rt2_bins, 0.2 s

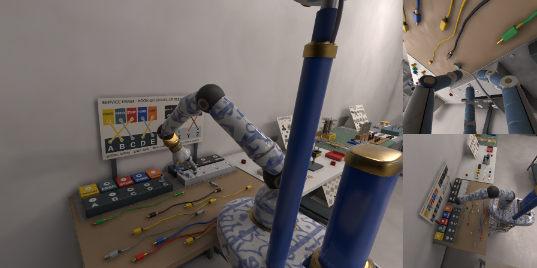R 502 48 113, -12 -51 -85, 97 13 -21, 31, tips 0 -24 146, 21 12 147, -20 12 147. Base. Camera -284 596 611, 76 -58 -30, -59 -81 6

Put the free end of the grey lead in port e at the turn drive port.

0 125 108 124 132 158 169 198 128 128 128 128 128 128 128 128 128 128 128 128
